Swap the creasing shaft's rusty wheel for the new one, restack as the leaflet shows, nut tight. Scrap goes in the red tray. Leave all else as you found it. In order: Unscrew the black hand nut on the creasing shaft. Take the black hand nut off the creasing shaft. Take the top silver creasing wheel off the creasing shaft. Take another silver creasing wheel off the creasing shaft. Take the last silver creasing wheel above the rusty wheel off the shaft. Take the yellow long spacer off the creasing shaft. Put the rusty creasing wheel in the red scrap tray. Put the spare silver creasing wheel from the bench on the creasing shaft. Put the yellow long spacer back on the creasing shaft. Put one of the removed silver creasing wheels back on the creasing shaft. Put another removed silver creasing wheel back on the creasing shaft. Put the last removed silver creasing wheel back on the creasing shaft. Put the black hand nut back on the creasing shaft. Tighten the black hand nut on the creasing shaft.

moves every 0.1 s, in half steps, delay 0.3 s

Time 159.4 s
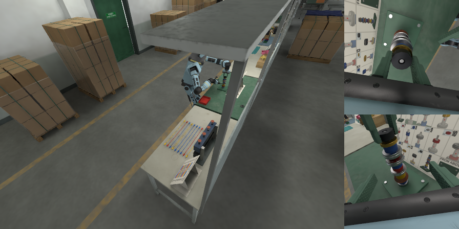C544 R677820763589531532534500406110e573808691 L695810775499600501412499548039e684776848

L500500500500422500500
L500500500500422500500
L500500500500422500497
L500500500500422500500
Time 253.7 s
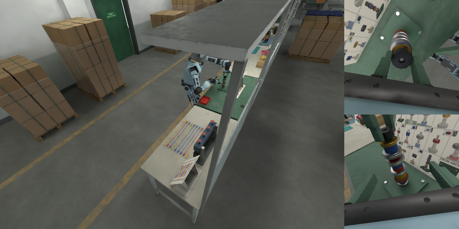C544 R677820763589531532534500406110e573808691 L695809775498600501400498506040e684776848

L500500500502418501500
L497500501502418501500
L497500501501418503500
L500500500499418502500
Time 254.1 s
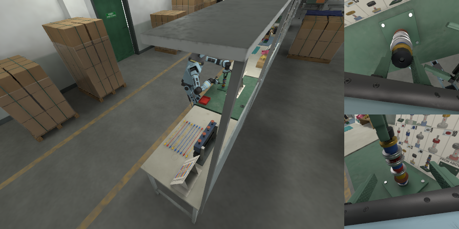C544 R677820763589531532534500406110e573808691 L694809775498600501414499449040e683779847

L502500501500418500500
L504500501500416500500
L504500499502416501500
L500500500502418501500
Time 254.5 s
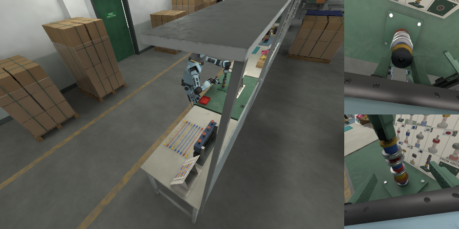C544 R677820763589531532534500406110e573808691 L694809775499600500458500409040e682782846

L500502500501418498500
L498502499501418498500
L500500500503418499500
L502500501502418501500
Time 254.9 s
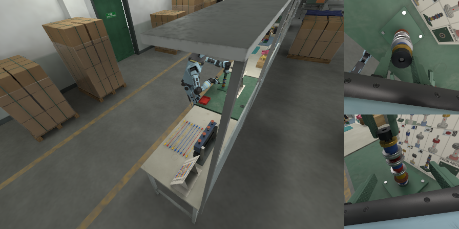C544 R677820763589531532534500406110e573808691 L694809775498600500517500401039e681784844

L500500500502418501500
L501500498503430499500
L499500497503460499500
L499500497500486500500
